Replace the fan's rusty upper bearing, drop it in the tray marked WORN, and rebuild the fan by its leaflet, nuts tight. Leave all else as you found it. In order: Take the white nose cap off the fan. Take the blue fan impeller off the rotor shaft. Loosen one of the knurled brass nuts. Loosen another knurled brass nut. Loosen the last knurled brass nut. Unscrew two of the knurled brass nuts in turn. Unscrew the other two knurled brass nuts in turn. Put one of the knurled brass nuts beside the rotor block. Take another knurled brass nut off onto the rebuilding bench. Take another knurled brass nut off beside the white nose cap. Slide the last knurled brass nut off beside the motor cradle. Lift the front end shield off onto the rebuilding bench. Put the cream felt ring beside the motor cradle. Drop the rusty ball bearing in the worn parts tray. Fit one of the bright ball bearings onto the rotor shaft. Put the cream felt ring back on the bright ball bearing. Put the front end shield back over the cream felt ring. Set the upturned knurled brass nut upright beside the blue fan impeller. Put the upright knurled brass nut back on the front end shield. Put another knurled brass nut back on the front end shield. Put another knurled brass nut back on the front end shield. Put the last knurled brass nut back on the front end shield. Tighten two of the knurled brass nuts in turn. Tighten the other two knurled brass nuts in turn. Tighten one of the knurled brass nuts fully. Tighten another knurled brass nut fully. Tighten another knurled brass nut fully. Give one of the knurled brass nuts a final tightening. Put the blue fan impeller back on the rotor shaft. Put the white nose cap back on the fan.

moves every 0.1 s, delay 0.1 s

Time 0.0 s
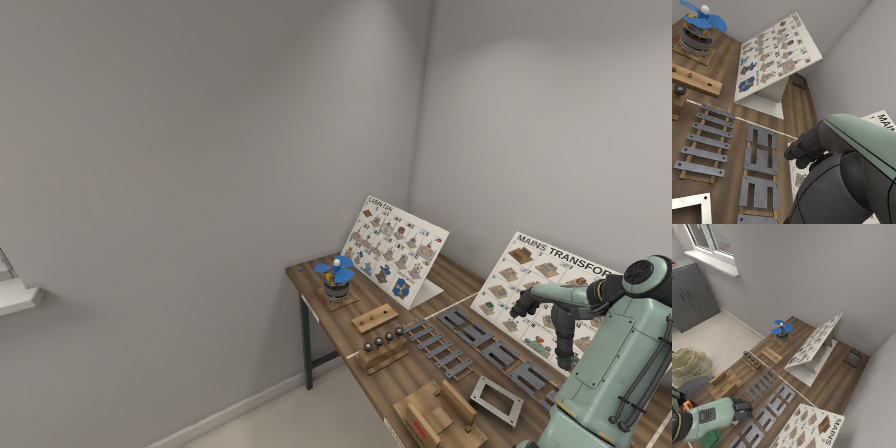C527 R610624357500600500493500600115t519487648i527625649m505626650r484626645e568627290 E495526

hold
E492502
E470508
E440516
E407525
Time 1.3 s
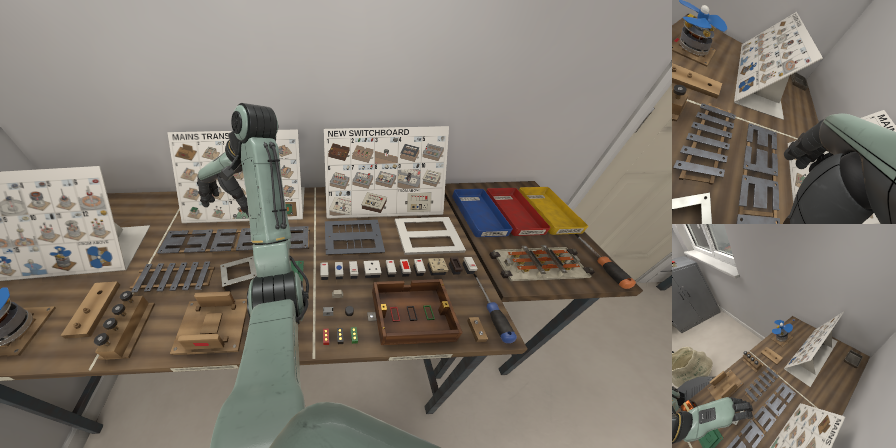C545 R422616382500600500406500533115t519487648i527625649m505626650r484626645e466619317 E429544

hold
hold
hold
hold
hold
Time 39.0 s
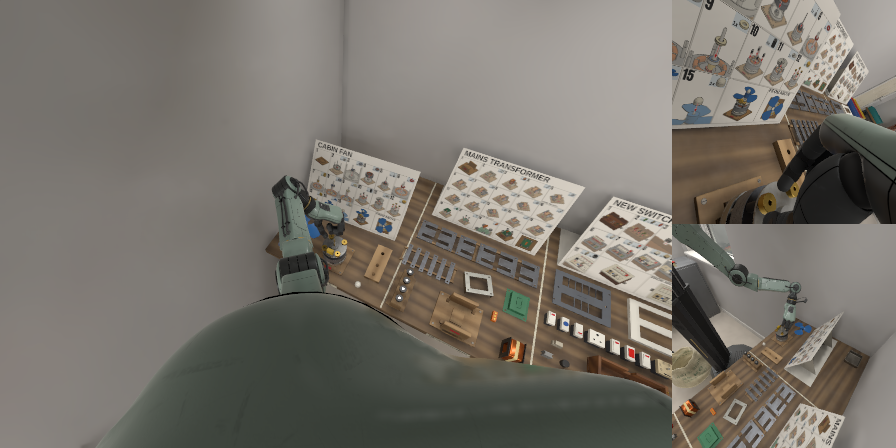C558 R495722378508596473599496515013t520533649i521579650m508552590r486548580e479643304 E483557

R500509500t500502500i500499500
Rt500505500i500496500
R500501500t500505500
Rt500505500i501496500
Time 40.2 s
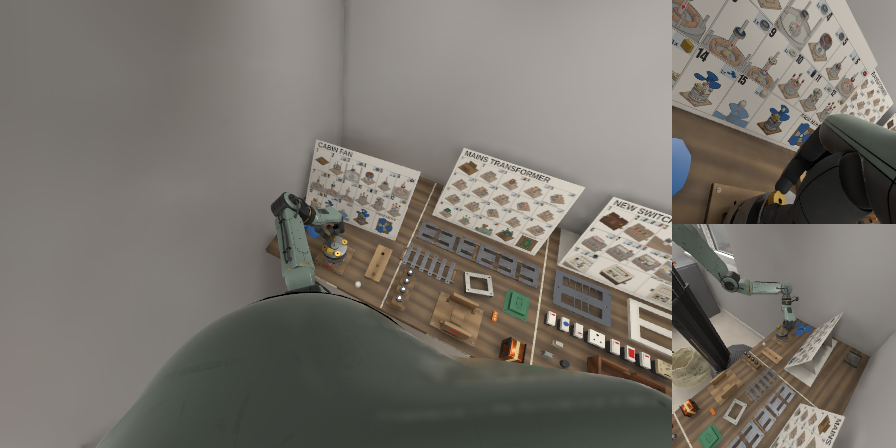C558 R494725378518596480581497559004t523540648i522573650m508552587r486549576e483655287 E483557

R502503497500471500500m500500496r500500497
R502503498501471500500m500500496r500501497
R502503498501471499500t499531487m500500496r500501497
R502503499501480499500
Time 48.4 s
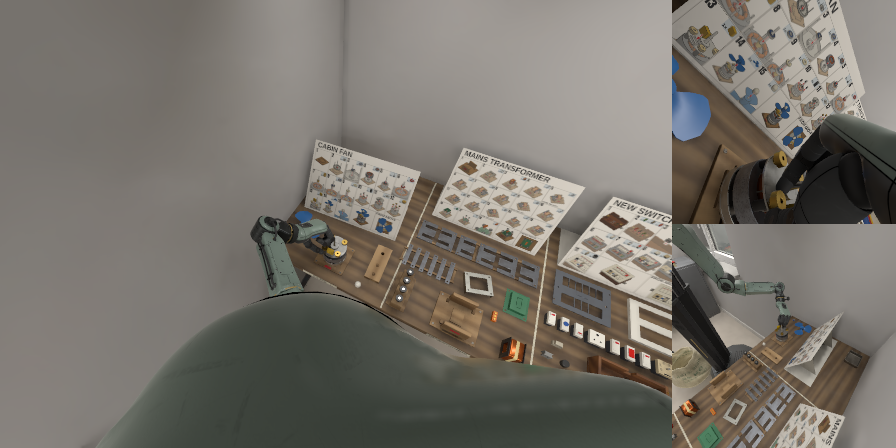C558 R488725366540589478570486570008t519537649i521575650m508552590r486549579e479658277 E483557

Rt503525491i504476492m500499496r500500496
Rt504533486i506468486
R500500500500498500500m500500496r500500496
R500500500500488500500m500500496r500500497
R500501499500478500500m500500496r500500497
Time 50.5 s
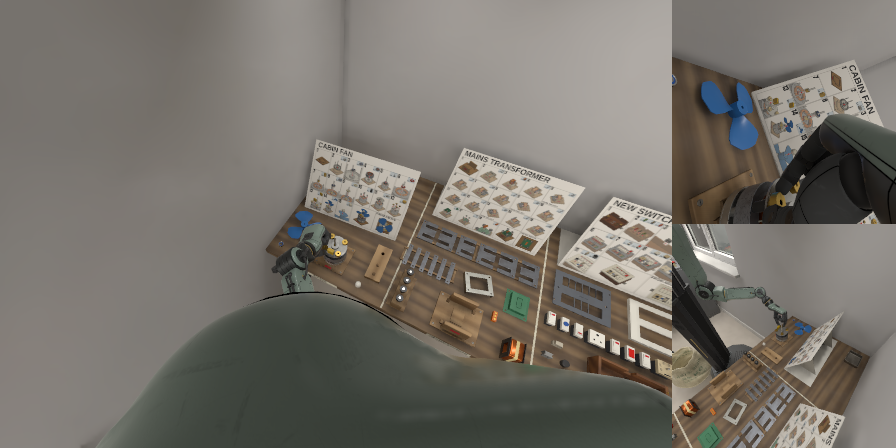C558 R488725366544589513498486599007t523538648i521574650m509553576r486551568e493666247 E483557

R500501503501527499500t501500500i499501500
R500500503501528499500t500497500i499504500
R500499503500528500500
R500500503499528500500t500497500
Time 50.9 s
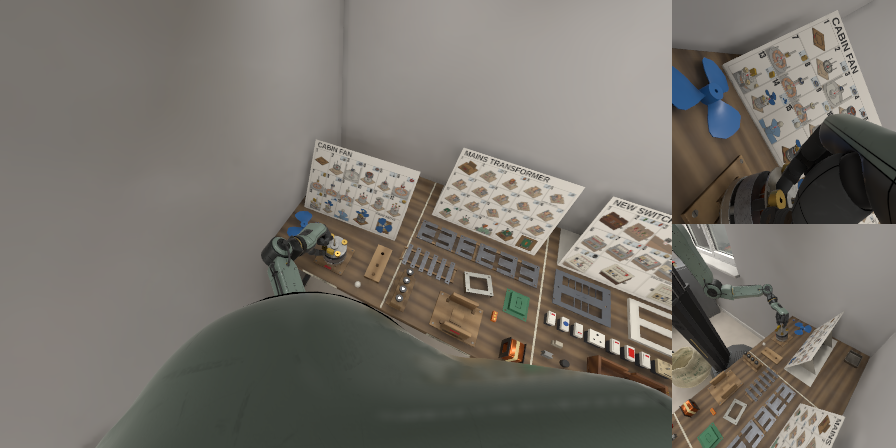C558 R488725366545589497535486593011t524535648i521576650m509553576r486551568e487664259 E483557

R500501503499528500500t499499500m500499502r500499502
R500501502499523499500t496501501i500497500m499499513r500497512
R501500500499512499500t496503500i500496500
R501500499500504500500t497504500i500496500r500499509
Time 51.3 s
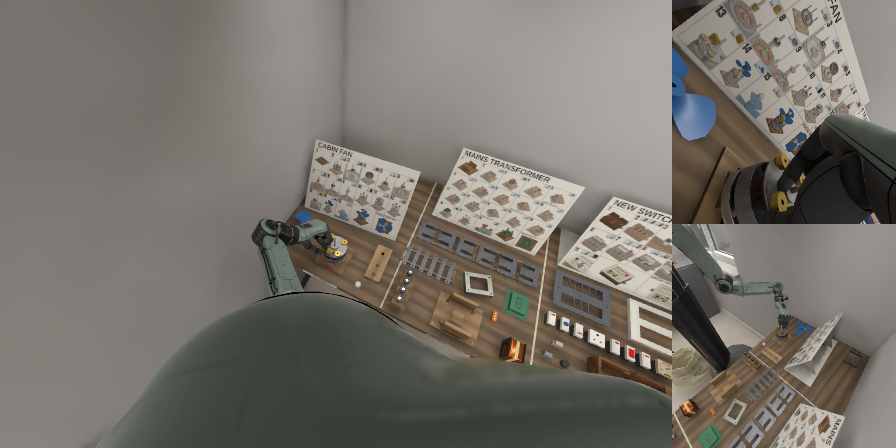C558 R488726366541589480568486572012t522533648i521577650m509552580r486549571e480659275 E483557

Rt499505500i501495500m500501503
R501500499i500498500
Rt500508498i501491497m500500499r500500499
Rt501520493i503479492m500500496r500500497
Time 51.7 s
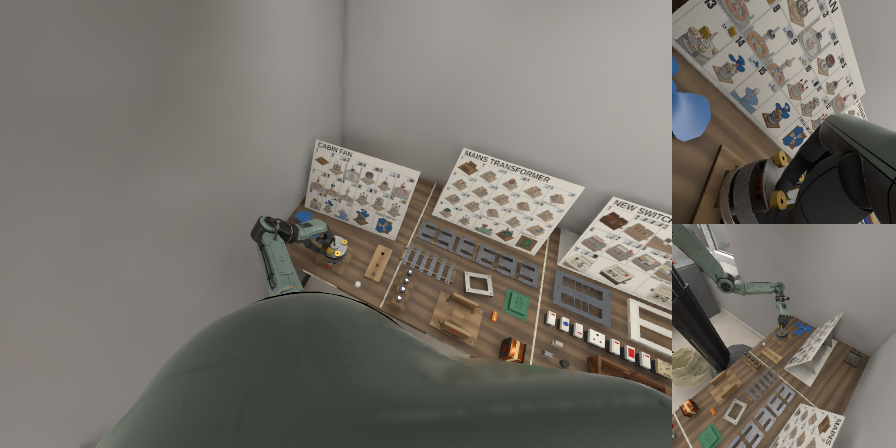C558 R488725367540589478570486570008t520536649i521574651m508552589r486548580e479658277 E483557

Rt503531487i506469486r500500496
R500500499500496500500t504532487m500500496
R500500498500485500500t504527490i505473489m500500496r500500497
R500500498500476500500t503519494i504480493m500500496r500500497
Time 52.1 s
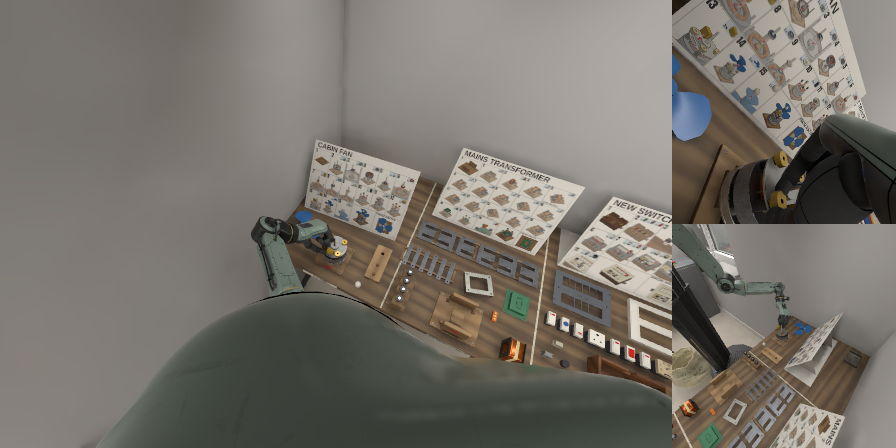C558 R488726366541589479568486572005t519538648i521572649m508552586r486548576e479659276 E483557

R501501497500473500500t501516495i503483494m500500496r500500497
R501501498500472500500t500519494i503479493m500500496r500501497
R501501499500472501500t499523492i504475490m500500496r500501497
R501501499500472501500t498526490i505472488r500501497
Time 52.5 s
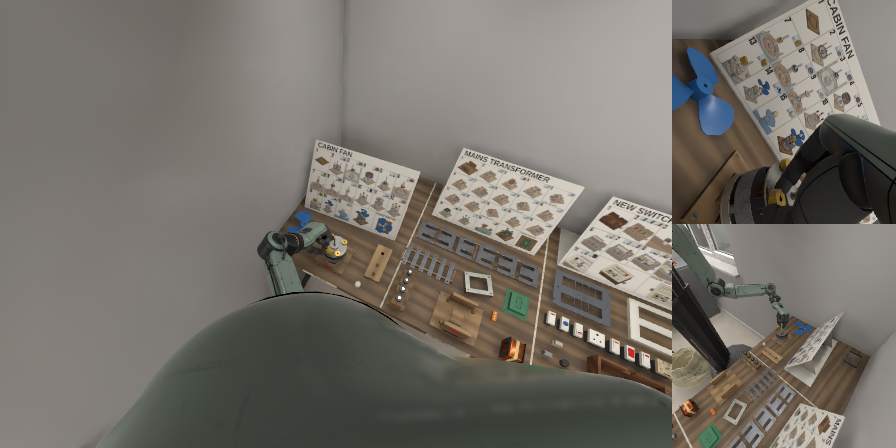C558 R488725366546589495537486592005t524539648i521573650m508553581r486549572e486664261 E483557

R501501499501472500500t498529489i506469486m500501497r500501497
R501502499501476500500t498530488i505467485
R501503500501486500500i506467485m500501498r500501498
R502503501502495500500r500502499
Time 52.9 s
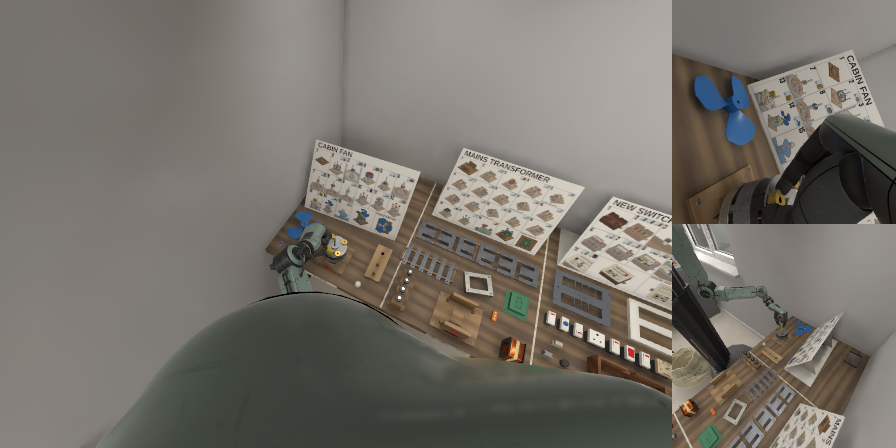C558 R488725366544589512499487599005t524539648i521573650m508553577r486550569e492666248 E483557

hold
hold
Rt497529488
hold
Rt497524491i505472488
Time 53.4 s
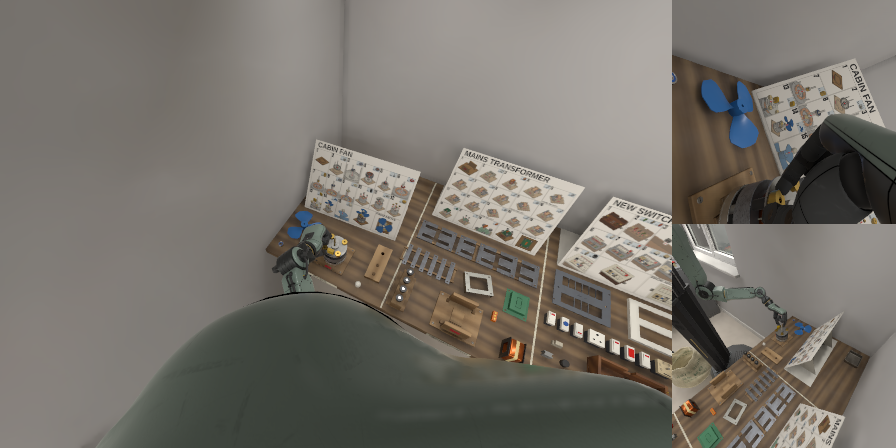C558 R488725366543589513496487599005t524539648i521573650m508554576r486552568e493666246 E483557

R501502502t499509498i502489497
Rt500499500i500501500
hold
R501500501i500501500
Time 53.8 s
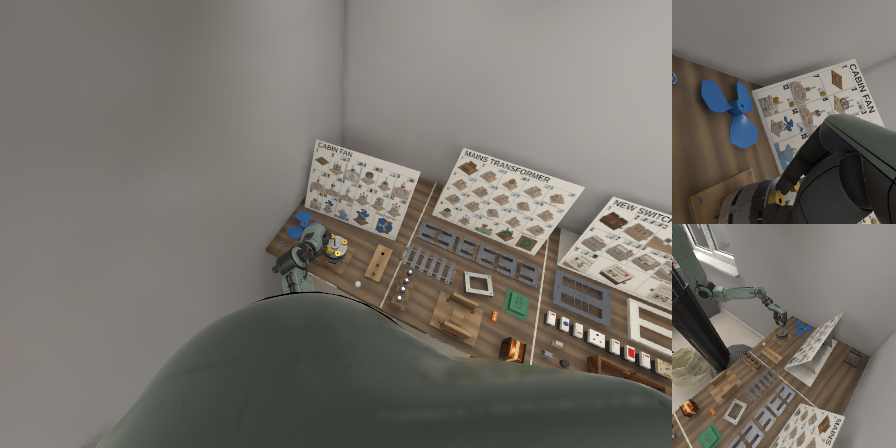C558 R488725366543589514496487599007t523538648i521574650m508554576r486552568e493666246 E483557

R501489501t501500500i500501500
R501476501t500498500i499502500
R505467498501503502500t500497500i499504500
R509467495502508504500t498497500m500500502r500498504
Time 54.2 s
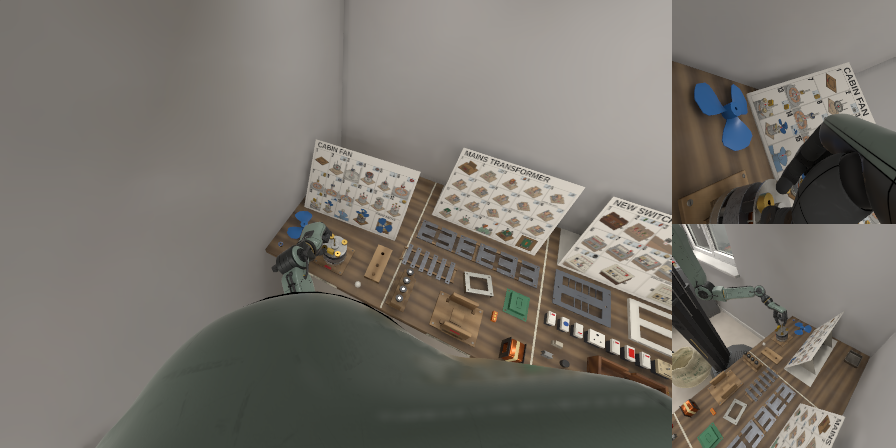C558 R488720366543589515495486599009t524537648i521576651m508554576r486552568e493666245 E483557

R510477495504515508500t497498500m500499509r500497507
R509489497506522512500m500499506r500497508
R509495498506526513500t497499501m500497506r500499507
R509497497506526513500m500500506r500499505
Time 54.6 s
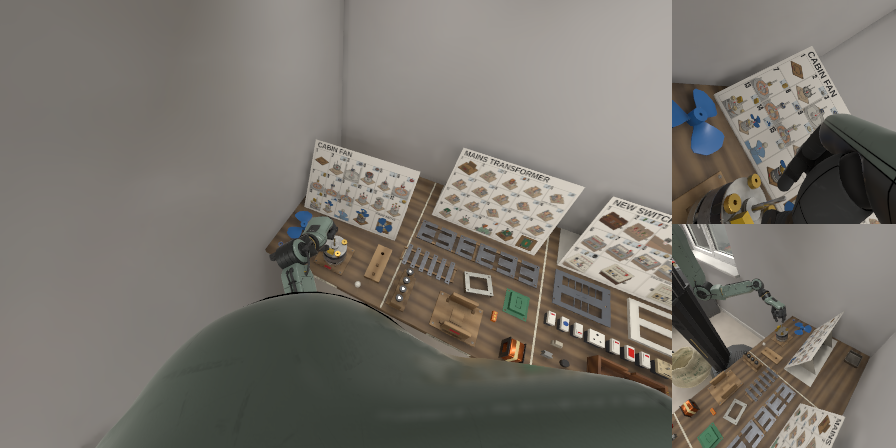C558 R492710364535593512518481596013t521534648i520580651m508553582r486549574e493666244 E483557

R509499496506526513500m500500506r500500503
R510499495506526513500r500500502
R510500495506526513500m500501502
R509503496506526513500
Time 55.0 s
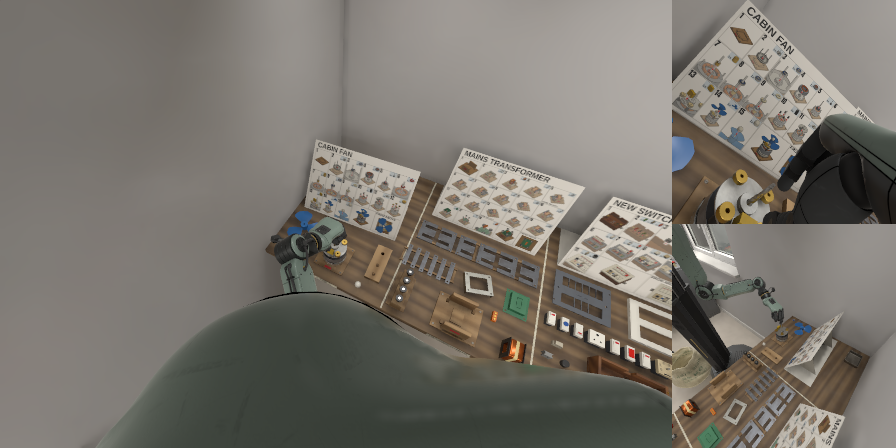C558 R495709362519598511558480579014t520533649i520580651m508552588r486549579e493666246 E483557

R508507496505522511500m500500501
R508510496504517508500
R508517496502509504500
R506523496500503501500
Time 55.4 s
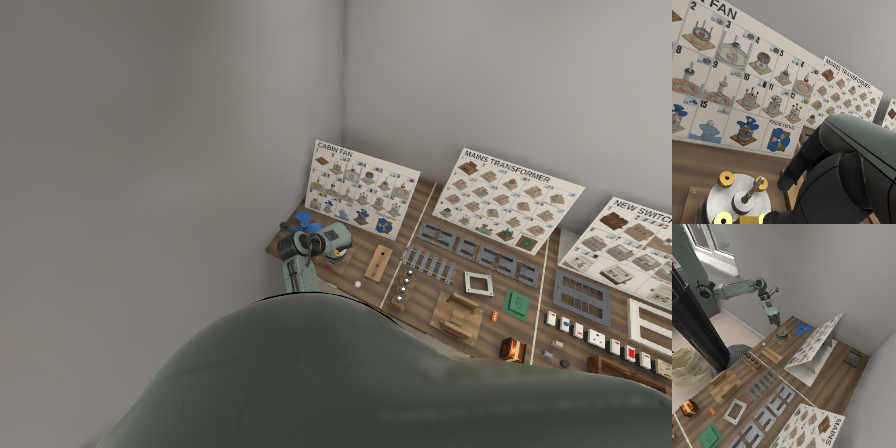C558 R498712360506599515584487553014t520533649i520580651m508552589r486549580e492666248 E483557

R503522498
R501516499
R500508500
hold
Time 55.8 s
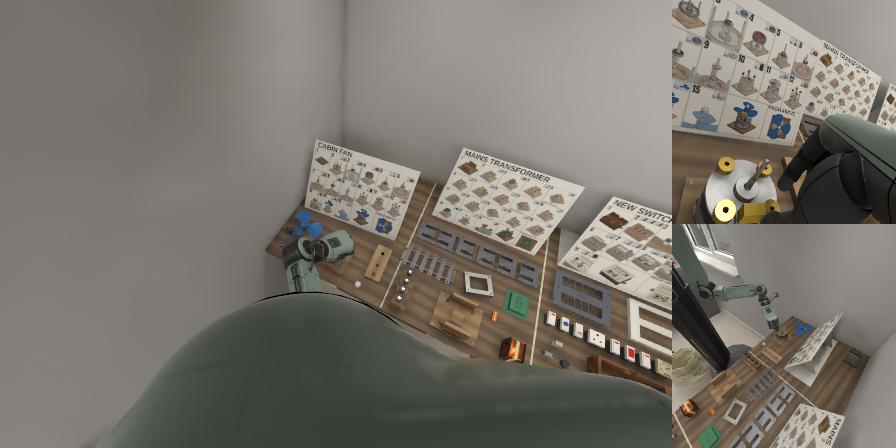C558 R500721359505599515585488551014t520533649i520580651m508552589r486549580e492666248 E483557

hold
R500503500501499500500
R500508500
R501510500500499500500
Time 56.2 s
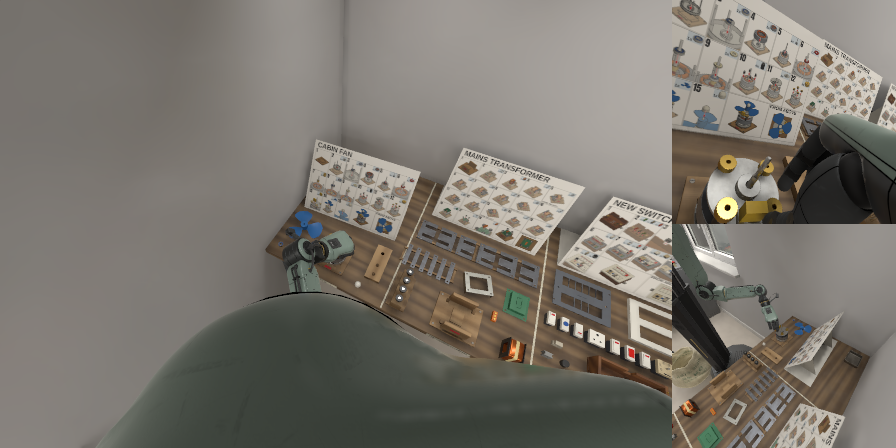C558 R500722359505599515585487551014t520533649i520580651m508552589r486549580e493666247 E483557

R500509500t500503500i501496500
R500506500t500506500i501493500
Rt500501500i501493500
Ri501493500
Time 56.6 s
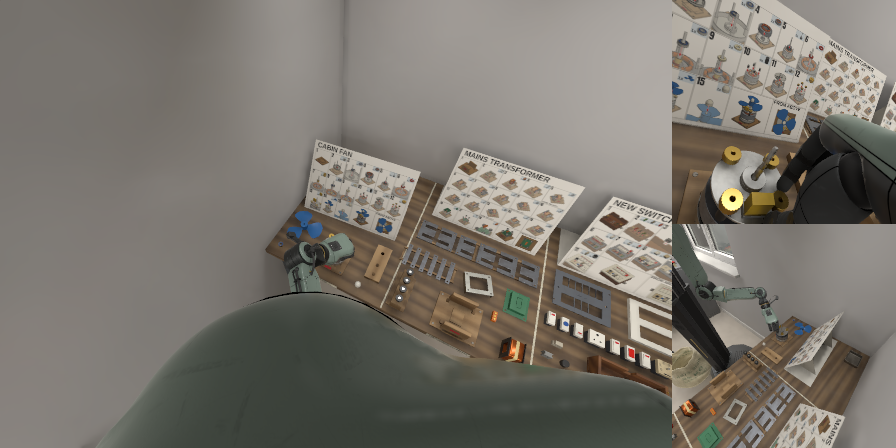C558 R500725359505599515584487552012t519534649i521576651m508552589r486549580e493666247 E483557

Rt501506498i500494498
Rt502518495i502485494m500500497r500500497
Rt504529490i505475489m500499496r500500496
Rt505534487i506467485
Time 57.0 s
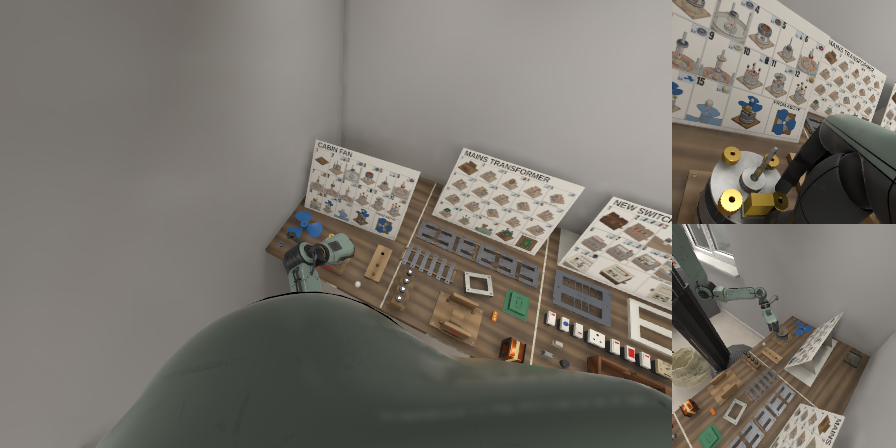C558 R500725359505599515584487552007t518536648i521573650m508552589r486549579e493666247 E483557

R500500500500498500500t505530489i505470487m500500496r500500497
R500500500500488500500t504523493i501475490m500500496r500500497
R501500500500478500500t505522493i502477491m500500496r500500497
R502500499500475500500t504517495i503482494m500500496r500501497
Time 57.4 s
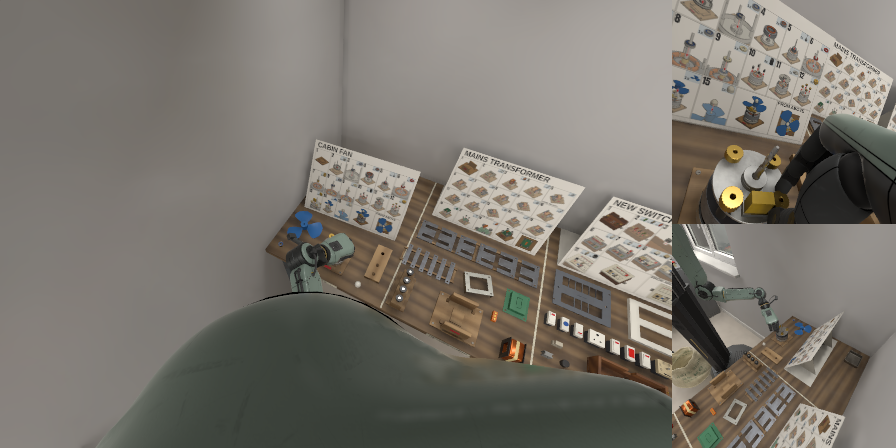C558 R500726359504599515580488559005t517538648i521572650m508552583r486549575e493666245 E483557

R502500499501475500500t503522493i504477491m500500496r500501497
R501500500501476500500t502526491i505474489m500500496r500501497
R501500500501478500500t501528489i506470487m500501497r500501497
R501500500501479501500t501531488i506467485r500501497
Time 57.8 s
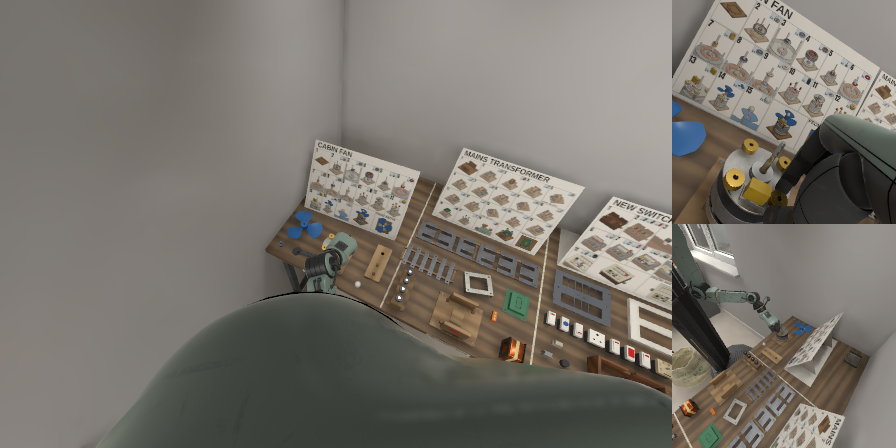C558 R501725359498599515553488584005t521538648i521572650m509552579r486550571e494666237 E483557

R500500501500480501500t500524491i504474489m500501498
R500500501500481500500t500525491i505473489m500502498r500501498
R500500501501484500500t502529489i505469486r500501499
R500500501501491500500t504529489
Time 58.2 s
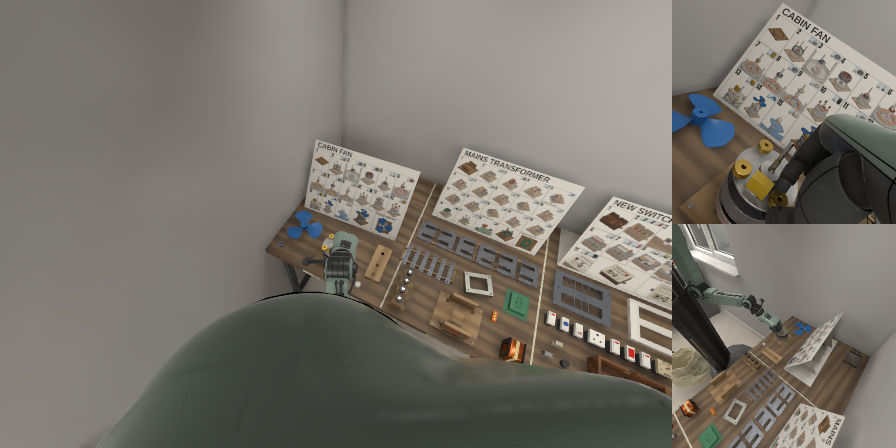C558 R501725359493599514525488596005t518539648i524572650m509553576r486551568e493666236 E483557

hold
Rt503524491i504474489
Rt503517495i503481493m500500499r500501499
Rt501509498i500489497
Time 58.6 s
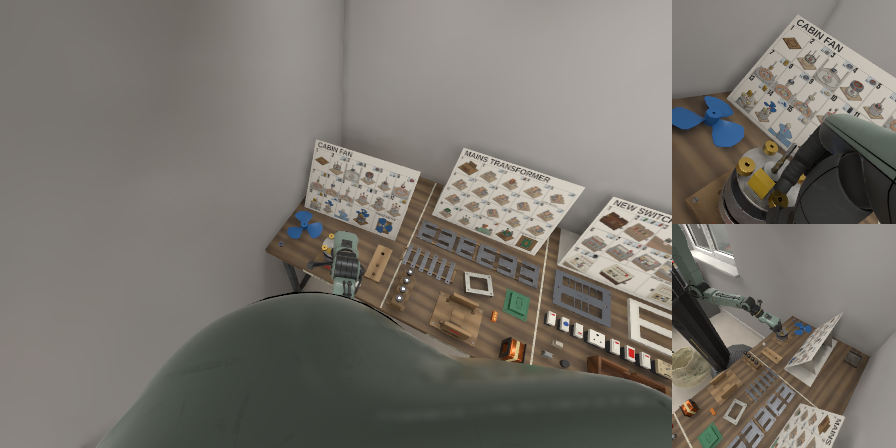C558 R501725359492599514518488598006t519539648i523572650m509555575r486552567e493666236 E483557

R497500500t498502500i497497499m500500501r500499500
R497499500500503500500t499500500i499500500m500500501r500499501
R499499500500510500500i500501500
R499499500500517500500t500500499
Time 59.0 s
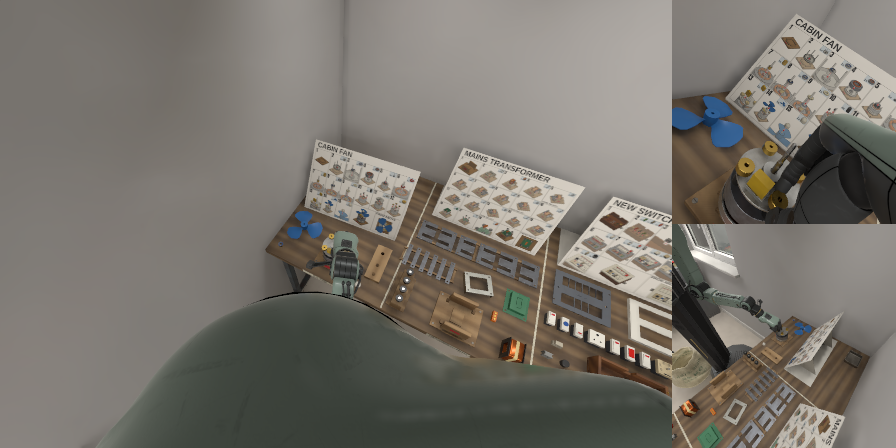C558 R501725359492599514520488597008t518537649i522573650m509555575r486551567e493666236 E483557

R499499499500520500500t501500499i500501499
R499499499500520500500t501497499i500503499
R499500500500521500500t501496500i499504499
R499500500500523499500t500497500
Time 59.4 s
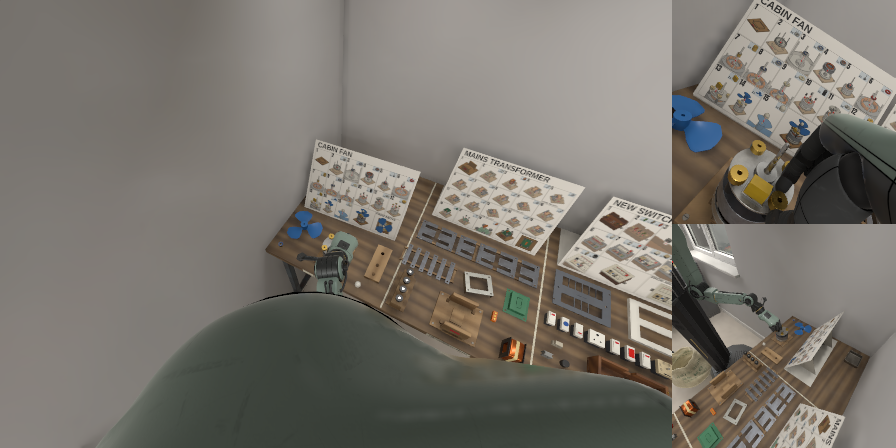C558 R500725359496599516546488588011t518536648i522576650m509555575r486551567e494666236 E483557

R499500500500525499500m500499505r500498504
R499501500500526500500t501500501m500499507r500497507
R499502501499526500500i499502501m499498514r500497512
R499501500499518499500t501503501i500498501r500499509
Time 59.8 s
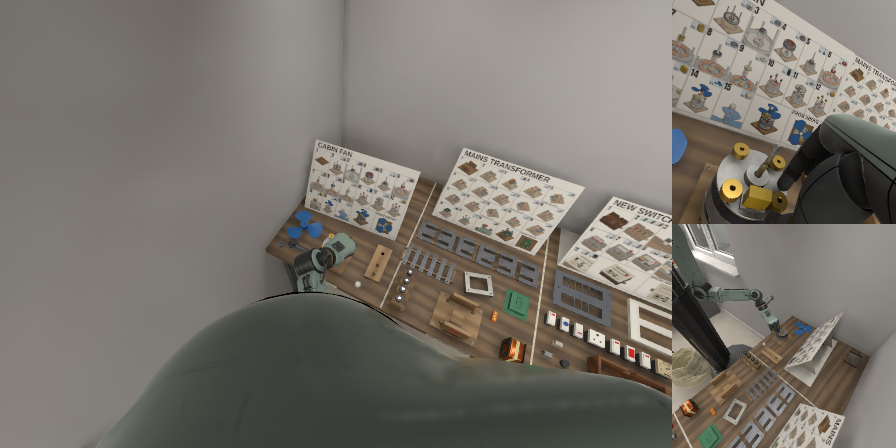C558 R500725359502599517575488565015t518533648i521579649m509554579r486549571e494666242 E483557

Rt501505500i500497500
R500500500499501500500t501500500i501494500
Ri501494500
Ri500495500
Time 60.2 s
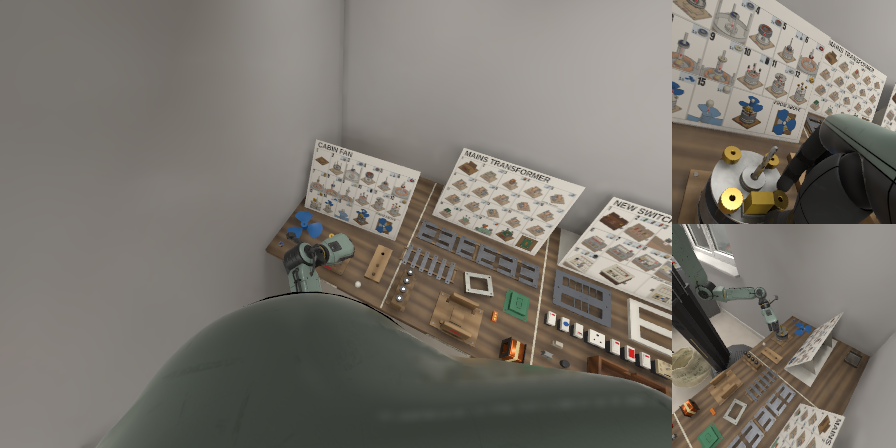C558 R500725359505599516584487552011t519534649i521577650m508552590r486548580e493666247 E483557

R500501501500500500500t501501500i500499500
R500501500t501509498i501494498m500500499r500500499
Rt502520494i503483494m500500496r500500497
Rt504531489i505472488r500500496
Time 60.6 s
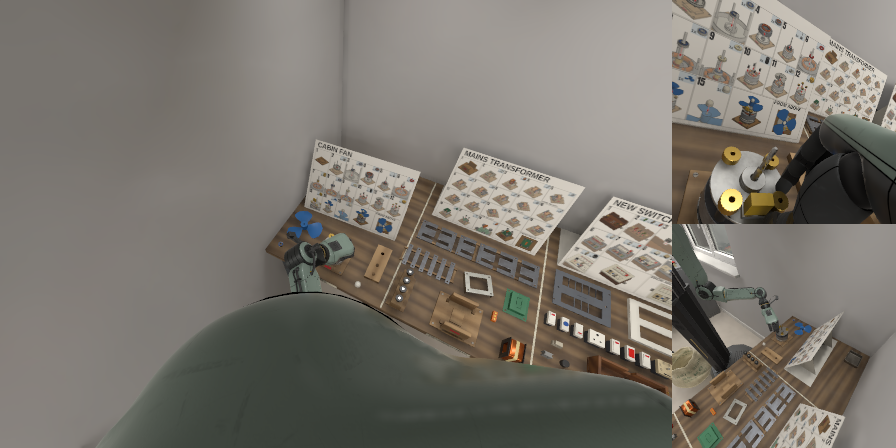C558 R500725359505599516584488552011t519533649i521574650m508552590r486548580e493666247 E483557

Rt504530489i505470487m500500496
Rt503521494i501477491m500500496r500500497
Rt506514496i497484493r500500497
R501500499500491500500t508513497i501486495m500500496r500500497
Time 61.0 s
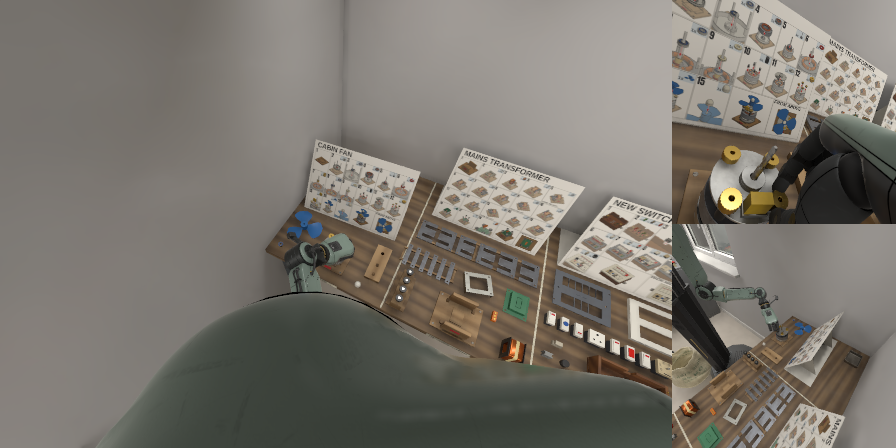C558 R500725359505599516584488552004t515539647i523571650m508552585r486548576e493666247 E483557

R502500498500479500500t507514496m500500496r500501497
R502500499500475500500r500501497
R501500500501475500500t503518495i502482494m500500496r500501497
R501500500501476500500t501521493i503478492r500501497
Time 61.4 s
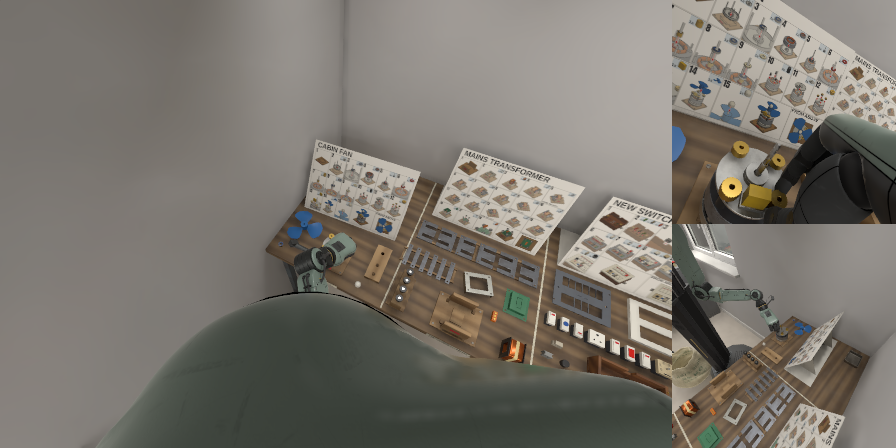C558 R501725359501599515569488572006t521537648i522572650m508553580r486549572e494666241 E483557

R501500500501478500500t501524492i504475490m500501497r500501497
R501500500501479500500t502529489i506471487r500501498
R501500500500480500500t503530488i506469486m500501498r500502499
R501500500500481500500
